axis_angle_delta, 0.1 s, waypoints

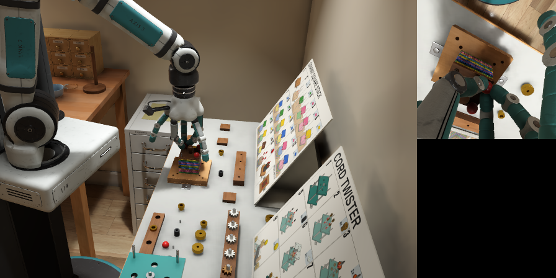R 366 221 86, 0 1 -100, 21 98 1, 7, tips 0 -10 145, 90 -29 145, 7 9 146, -7 10 146, -89 -29 145. Base. Camera 748 -686 658, -28 82 -49, 94 34 3

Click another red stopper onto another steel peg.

position: -0.1 -0.1 -0.2; rotation: -0.42 0.76 -0.50 0.2; gripper: 0.0; thumb: -0.1 1.4 -0.9; index: 0.0 0.0 0.0; middle: -0.8 -1.0 -0.7; ring: 0.9 -1.4 -1.0; little: 0.0 0.0 0.0
base: 0.1 0.0 0.0
